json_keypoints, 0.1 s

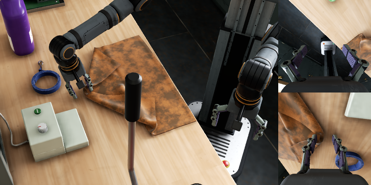R 520 -468 34, -15 14 -98, 74 -65 -20, 50. L 599 83 204, 0 0 -100, 0 -100 0, 106. Camera 1313 58 1103, -61 -23 -75, -39 92 3
{"right": {"points": [538.3, -484.3, 151.5, 494.6, -445.5, 41.0, 546.0, -490.6, 26.9]}, "left": {"points": [599.6, 82.8, 324.1, 599.5, 20.1, 204.0, 599.4, 146.0, 204.2]}}

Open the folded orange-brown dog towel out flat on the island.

{"right": {"points": [532.9, -482.9, 186.3, 488.1, -444.2, 76.3, 539.3, -489.4, 61.7]}, "left": {"points": [599.9, 82.8, 324.1, 599.8, 20.1, 204.0, 599.8, 146.1, 204.3]}}
